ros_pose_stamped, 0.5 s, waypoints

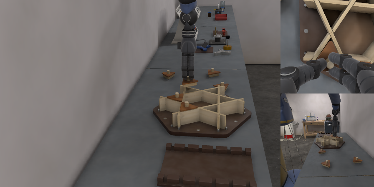R 685 -209 142, 2 7 -100, 18 98 7, 2, tips 0 -12 177, 15 12 179, -15 14 178. Camera 830 1173 669, 6 -91 -40, -100 -3 -7
pose: {position: {x: 0.6846, y: -0.2087, z: 0.1419}, orientation: {x: 0.092, y: 0.995, z: 0.035, w: 0.007}}
gripper: {position: 0.0024}
thumb: {thumb_x: 0.0000, thumb_y: -0.0121, thumb_z: 0.1767}
index: {index_x: 0.0152, index_y: 0.0115, index_z: 0.1785}
middle: {middle_x: -0.0152, middle_y: 0.0140, middle_z: 0.1783}

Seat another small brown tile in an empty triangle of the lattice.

pose: {position: {x: 0.6778, y: -0.1989, z: 0.1269}, orientation: {x: 0.095, y: 0.995, z: 0.039, w: 0.002}}
gripper: {position: 0.0000}
thumb: {thumb_x: 0.0000, thumb_y: -0.0084, thumb_z: 0.1753}
index: {index_x: 0.0152, index_y: 0.0086, index_z: 0.1776}
middle: {middle_x: -0.0152, middle_y: 0.0114, middle_z: 0.1775}
